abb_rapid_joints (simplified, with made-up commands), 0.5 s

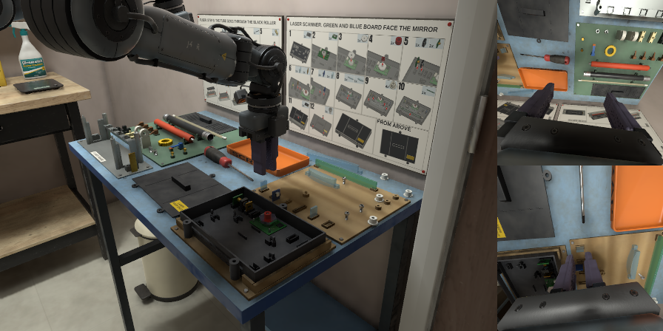R joints -14 0 -20 91 21 -77 85, 314 -141 61, 0 0 -100, 100 7 0, 20. L joints -22 -1 -5 125 -34 -93 31, 324 170 235, 19 -2 -98, 12 99 0, 94. Torso joints 728. Base. Camera -147 -679 385, 56 72 -41, 78 -62 -3
T_ROB_R: MoveAbsJ [-14.1,0.1,-20.0,91.0,21.0,-76.8,84.8], v10, fine, tool0;
T_ROB_R: g_MoveTo 20.5;
T_ROB_L: MoveAbsJ [-21.9,-0.5,-4.5,125.2,-34.4,-92.9,31.0], v10, fine, tool0;
T_ROB_L: g_MoveTo 94.0;
Set_torso [727.6];
Set_base [0.0,0.0,0.0];

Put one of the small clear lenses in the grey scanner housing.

T_ROB_R: MoveAbsJ [-13.7,-0.5,-19.6,89.5,21.0,-76.0,84.9], v20, fine, tool0;
T_ROB_R: g_MoveTo 24.5;
T_ROB_L: MoveAbsJ [-21.9,-0.6,-4.4,125.2,-34.4,-92.9,30.8], v10, fine, tool0;
